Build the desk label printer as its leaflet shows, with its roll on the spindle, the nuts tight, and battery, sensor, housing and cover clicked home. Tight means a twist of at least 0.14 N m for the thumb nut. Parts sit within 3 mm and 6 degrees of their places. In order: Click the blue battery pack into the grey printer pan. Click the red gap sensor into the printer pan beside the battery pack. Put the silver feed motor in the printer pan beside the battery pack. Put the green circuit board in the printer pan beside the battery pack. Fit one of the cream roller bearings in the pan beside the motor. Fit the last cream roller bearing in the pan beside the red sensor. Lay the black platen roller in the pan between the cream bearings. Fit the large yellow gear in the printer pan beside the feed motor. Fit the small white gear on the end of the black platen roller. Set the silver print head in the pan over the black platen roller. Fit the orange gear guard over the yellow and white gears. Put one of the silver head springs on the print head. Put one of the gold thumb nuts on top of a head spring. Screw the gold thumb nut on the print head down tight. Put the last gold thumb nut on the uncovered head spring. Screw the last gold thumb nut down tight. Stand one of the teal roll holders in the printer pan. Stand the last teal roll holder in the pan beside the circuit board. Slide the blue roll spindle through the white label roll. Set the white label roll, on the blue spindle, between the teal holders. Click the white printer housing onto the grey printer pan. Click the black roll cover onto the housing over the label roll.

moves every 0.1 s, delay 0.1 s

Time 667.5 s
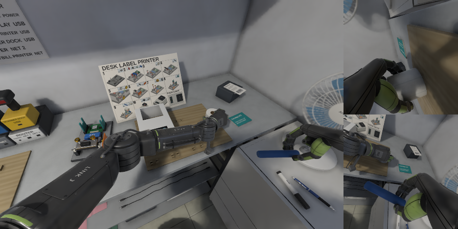C544 R590591307482598501500499600016t514532623i523564625m506563625r490543556l478542551e632560215 L554627378490547588401500488067t515495624i524413625m506413625r490459566l479461560e467585304 E500543

Lt502468496i499515499m500513498
Lt502470496i499516499m500514497r500500497l501499497
Lt502470495i499517499m499516497r500500497l501499497
hold
Lr500500497l500500498
hold
Lm500515498r500500497l500500498
Rt500517494 L499496498
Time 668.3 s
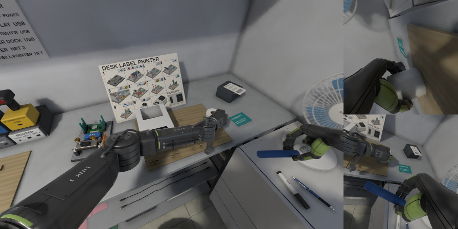C544 R590591307482598501500499600016t514532623i523564625m506563625r490543556l478542551e632560215 L554627378490547588401500488063t515492624i524414625m506414625r490460560l479460554e467585304 E500543

L499491498
L498482500499499500500r499499498l500499499
L497471500498498499500
L495460500496496498500
L492452501492493497500t500470495r500498499l500499499
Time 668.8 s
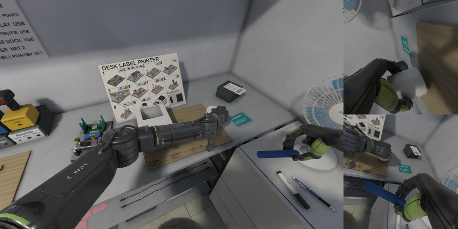C544 R590591307482598501500499600016t514532623i523564625m506563625r490543556l478542551e632560214 L553620378489548587401501487063t516492624i524413625m507414625r490459557l479459552e465582306 E500543

L490449502489492496500e498466511
L488451502488491495500e497459510
L485455502488489494500e498458508
L483460503487489493500e496463505
L481466504487489492500e494470503
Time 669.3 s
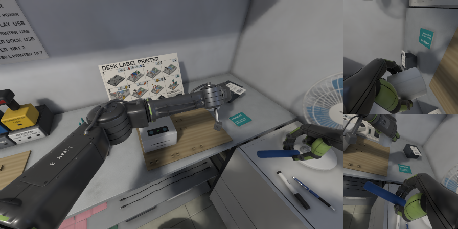C544 R590591307482598501500499600016t514532623i523564625m506563625r490543556l478542551e632560214 L547596379480565573405504471063t515492624i524413625m507414625r490457556l478458551e462563311 E500543

Re500500499 L479470505487489492500e494472502
L478475505488489492500e493475501
L477479506488489491500e490479500
L475483506488489490500e486487500
L474486506489489489500e485494501
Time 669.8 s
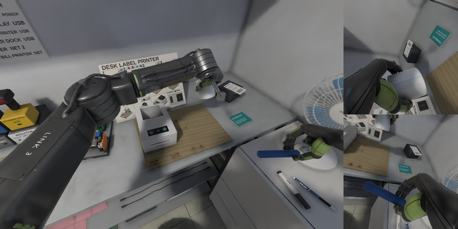C544 R590591307482598501500499600016t514532623i523564625m506563625r490543556l478542551e632560214 L536582382479584550414509450063t515492624i524414625m506414625r490457556l478458551e457548313 E500543

L473491505490490489500e484500502
L472494505490490488500e482503502
L473495505490490488500e480504500
L472498506491490488500
L472500506492490487500
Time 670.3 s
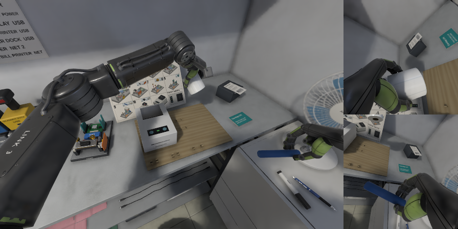C544 R590591307482598501500499600016t514532623i523564625m506563625r490543556l478542551e632560214 L524578384489594531427514433063t515492624i524414625m506414625r490457556l478458551e446548313 E500543

L472502505492490486500
L472503505493490486500
L473503505493490486500
L474503504494490485500
L474504504495490485500
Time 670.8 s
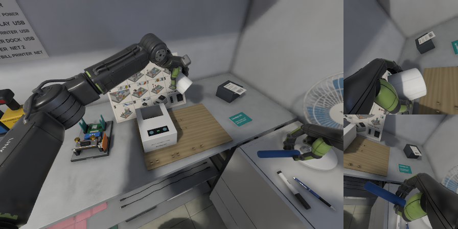C544 R591591307482598501500499600016t514532623i523564625m506563625r490543556l478542551e632560214 L510580387510598516445519418063t514492624i524414625m506414625r490457556l478458551e433554312 E500543

L475505504496491485500
L477505503496491484500
L479505502497491484500t503470496
L481505502498491485500
L485504501499493488500
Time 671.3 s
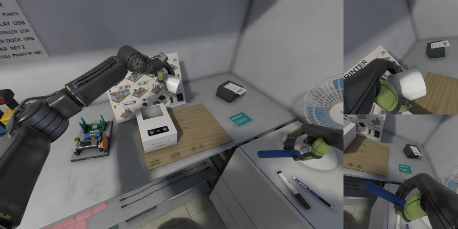C544 R591591307482598501500499600016t514532623i523564625m506563625r490543556l478542551e632560214 L497584390538592511470524408063t514492624i524414625m506414625r490457556l478458551e420564308 E500543

L490503500500495491500
L495501499500497495500
hold
L499498499
hold
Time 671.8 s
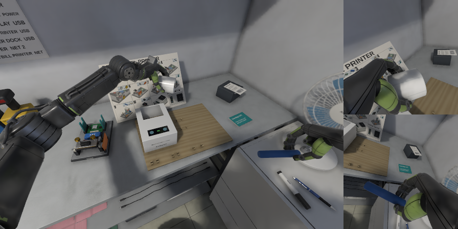C544 R591591307482598501500499600016t514532623i523564625m506563625r490543556l478542551e632560214 L494585391550586514481526405063t514493624i524414625m506415625r490457556l478458551e415569306 E500543

Lt504469495
B500502504
L499498499500500499500 B499508516
B497516532
B496524546
B495530557
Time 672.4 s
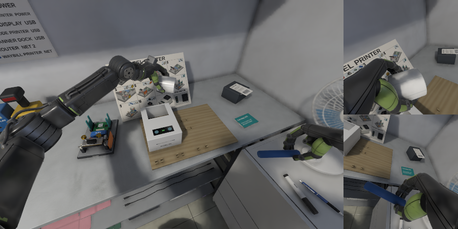C544 R590591307481598501500499600016t514532623i523564625m506563625r490543556l478542551e630560216 L493585391550586514481526405063t515493624i524414625m506415626r490457556l478458551e410569304 E500543

B494534565
Rt500516494i500496499m499487494 L499498498 B493535567
B494533564
B495528556
B496523545
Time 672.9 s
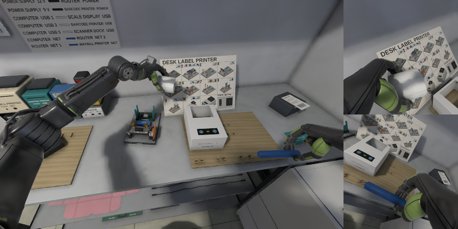C544 R591591307482598501500499600016t514532623i523564625m505563625r490543556l478542551e633560214 L493586390551585514482526405063t515492624i524414625m506415626r490457556l478458551e415569305 E500543

B497516531
B498507515
hold
hold
hold
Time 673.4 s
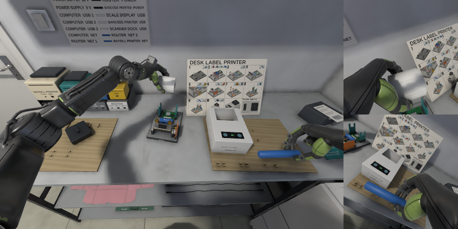C544 R591591307482598501500499600016t514532623i523564625m505563625r490543556l478542551e633560214 L494585391551585514482526405063t515492624i524414625m506415626r490457556l478458551e416569306 E500543

hold
L496498499500500500500
hold
hold
hold
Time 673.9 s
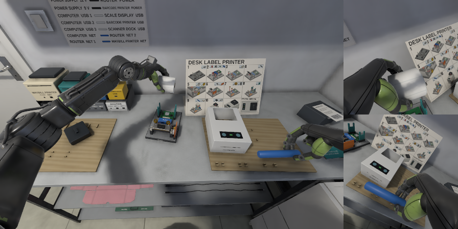C544 R591591307482598501500499600016t514532623i523564625m505563625r490543556l478542551e633560214 L493585391550585514481526405063t515492624i524414625m506415626r490457556l478458551e415569306 E500543

hold
R497497504 L499504499
R494494511500501500500 L498511499
R488491519500502501500 L498521499
R481490525 L498527500
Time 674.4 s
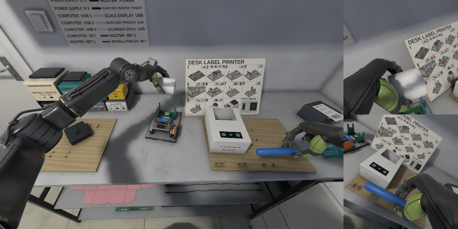C544 R590590309482598501500499600016t514532623i523564625m505563625r490543556l478542551e633559218 L494587391550586514481526405063t515492624i524414625m506415626r490457556l478458551e415571306 E500543

R474489531501502501500 L498531500
R469489535501503501500 L498529499
R467491538501503501500 L498522498t501469496m500514497
R466493539501502501500 L499514498
R466494539501502502500t500518494i499495498 L499506498
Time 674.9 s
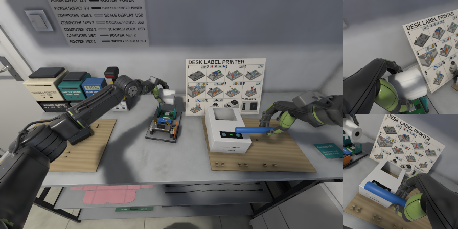C544 R578585325480598502504499600016t514532623i523564625m505563625r490543556l478542551e634551244 L493603391550585514481526405063t515492624i524414625m506415625r490457556l478458551e415578303 E500543

R467495540501503502500t500521493i499493498m500486494e482485553
R467498540t501523491i499492497m500485492 L499497499
R468499540501502501500t501525490i499491497m500484492
R468503540501502501500t502526490i499490497m500482492 Lt504468495
R468505540501502501500
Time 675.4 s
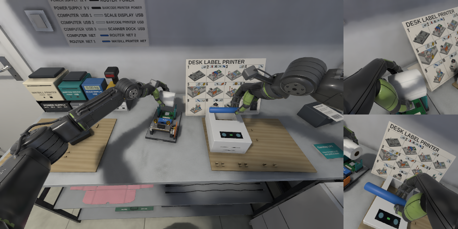C544 R558584350477597502509500600016t513532623i523563624m506563625r490543556l478542551e625544272 L493606390550585514481526405063t514493624i524414625m506415625r490457556l478458551e415579302 E500543

R468509539501503501500
R470512538501503501500e467500536
R472519536501502501500
R474522533501502501500
R479525526501502501500
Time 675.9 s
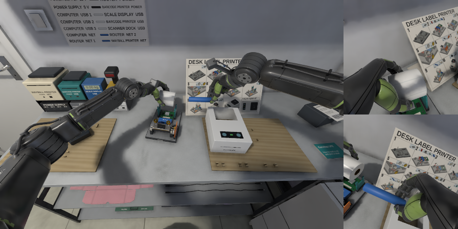C544 R542589370475597503513500599015t513532624i523562624m507562625r490543556l478542551e608544293 L493605390550586514481526405063t515493624i524414625m506415625r490457556l478458551e415579302 E500543

R484524520502502501500
R490519513501502501500
R495512507
R498506502t503524491i499494498m498484492
R500501500t502519494i499497499m498486494
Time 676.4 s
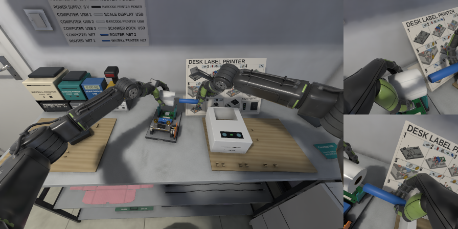C544 R533602382473596504516500599015t513532624i523562624m507562625r490543556l478542551e597550301 L493605390550585514481526405063t515493624i524414625m506415625r490457556l478458551e416579302 E500543

R501498499501500500500
R500498499i500495499
hold
hold
hold
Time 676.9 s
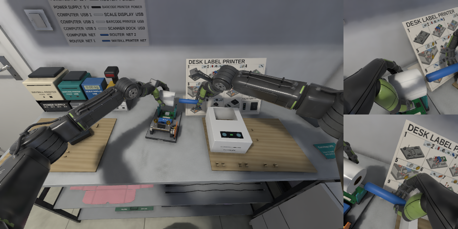C544 R532602383473596505516499599016t514532624i524563625m505562625r490543556l478542551e597551301 L493605390550585514481526405063t515493624i524414625m506415625r490457556l478458551e415579302 E500543

L500498498
L501498498
hold
hold
hold
R497499499500500502500 L499499498501500497500e499500499
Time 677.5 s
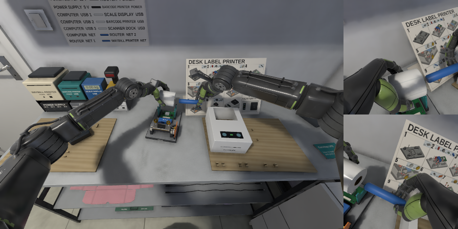C544 R533602383473596505516499599016t514532624i524563625m505562625r490543556l478542551e597551301 L494605390550585514481526405063t515493624i524414625m506415625r490457556l478458551e416579302 E500543

R494498500501500504500 L499499498502501494500
R492498500501499504500 L498500499503502493500
R492499500501499504500 L498501499503501493500
R495499500
hold
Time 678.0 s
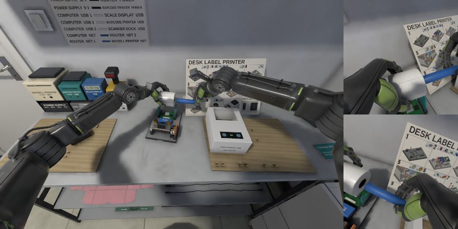C544 R529603383468594506515499599016t514532624i524563625m505562625r490543556l478542551e597553301 L494606390558580516482531407063t515493624i524414625m506415625r490457556l478458551e414582300 E500543

hold
hold
R498498499
R497498499
R496499500
R495499500
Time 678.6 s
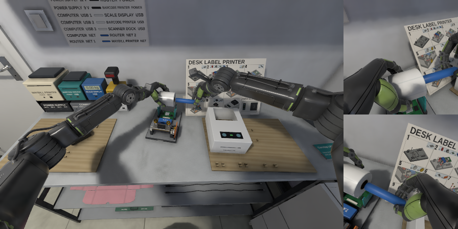C544 R528602384467594506515499599016t514532624i524563625m505562625r490543556l478542551e596553302 L494606390559579516483532407063t515493624i524414625m506415625r490457556l478458551e414583300 E500543

R494499500
R495498500
R495498499
R495498499
R495499499
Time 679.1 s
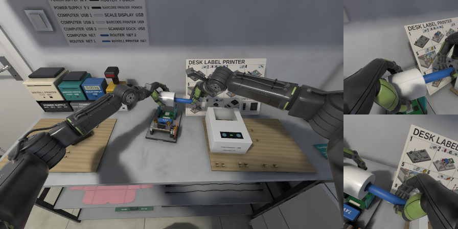C544 R526602384467594506515499599016t514532624i524563625m505562625r490543556l478542551e594553303 L494606390559579516483532407063t515493624i524414625m506415625r490457556l478458551e414583300 E500543

R496499500
R497499500
hold
hold
R500498498
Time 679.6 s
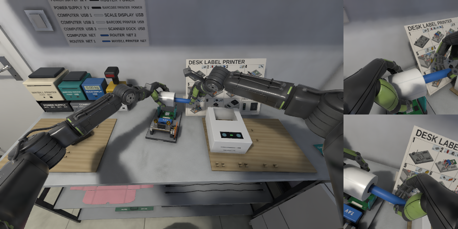C544 R524603385467594506515499599016t514532624i524563625m505562625r490543556l478542551e593553304 L494606390559579516483532407063t515493624i524414625m506415625r490457556l478458551e414583300 E500543

hold
R499498499
R496499499
R492499500e492498504
R489499501e489498505
R487498501e488500506
R486499500e487501506 Le501499501
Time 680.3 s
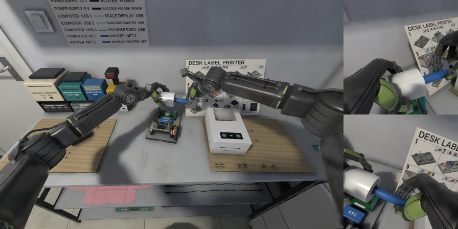C544 R521603385467594506515499599016t514532624i524563625m505562625r490543556l478542551e590553305 L494607390559579516483532407063t515493624i524414625m506415625r490457556l478458551e414583300 E500543

R486497501
R487499501
R486498501
R486499501
R489499501t502519493i498494498m500487494
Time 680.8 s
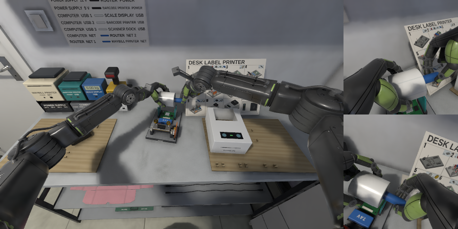C544 R513603386467594506515499599016t514532624i524563625m505562625r490543556l478542551e584553308 L494607390559579516483532407063t515493624i524414625m506415625r490457556l478458551e414582300 E500543

R491498500
R495498500
hold
hold
hold
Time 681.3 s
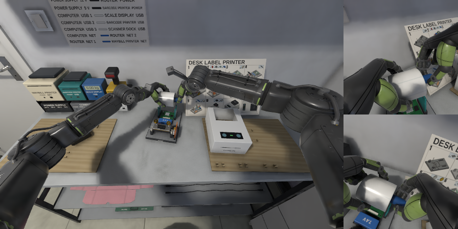C544 R509603387467594506515499599016t514532624i523563625m506562625r490543556l478542551e580553309 L494607390559579516483532407063t515493624i524414625m506415625r490457556l478458551e414582300 E500543

hold
hold
R501499498
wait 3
Rt500510497i500497499m500493497
Rt499500500i500499500m500499500
Rt500498500i500502500m500502500
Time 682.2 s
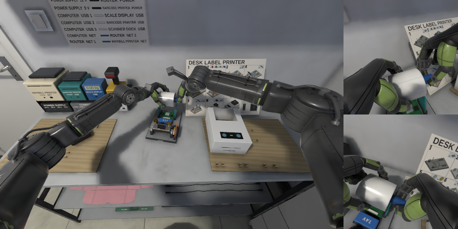C544 R509603387467594506515499599017t514531624i523563625m506562625r490543556l478542551e581553309 L494607390559579516483532407063t515493624i524414625m506415625r490457556l478458551e414582300 E500543

Rt500496500i500505500m500504500
Rt501494500i500508500m500508500r500499502l500499501
Rt501494500i500506500r500496504l501498505
Rr500499505l500499503
Ri501500500r500499503l501498506
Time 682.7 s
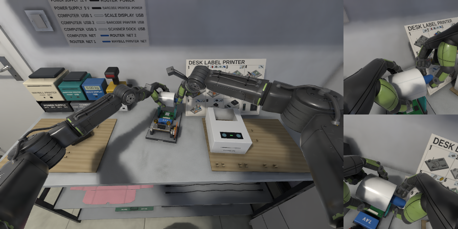C544 R509603387467594506515499599032t514524624i523571625m506571626r490541559l478540554e581553309 L494607390559579516483532407063t515493624i524414625m506415625r490457556l478458551e414582300 E500543

R503499498r500501504
R509499497
R515499496r500501503l500500502
R519499495r500500502
R519499495
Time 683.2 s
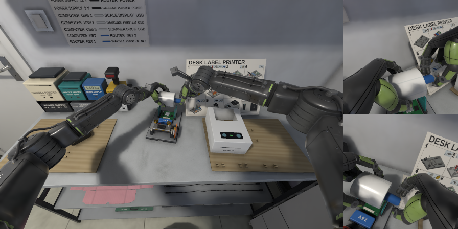C544 R514603386467594506515499599033t515523624i524570625m506571626r490542564l478539559e584553308 L494607390559579516483532407063t515493624i524414625m506415625r490457556l478458551e414582300 E500543

R516499495r500499501e511497495 Le501500501
R510499496t500511500i500490500m501488499r500499502
R503500496
R499501495t500505500i500495500m500498499
R498503494t501507498i499497499m499497498r500500499
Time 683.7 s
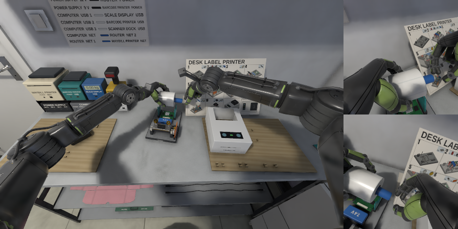C544 R519603385467594506515499599018t515530624i524563625m507563625r490540566l478539559e590552305 L494606390559579516483532407063t515493624i524414625m506415625r490457556l478458551e414582300 E500543

R497502495t500502500i500498500m500498500r500500499
R495501496m500497501r499500500
R492500497t500498501i500501501m500501501r500500501
R489500499t501512497i499494499m500495498r500500498l501500499
R489499501t503523491i498489496m499489495r500500497l501500497
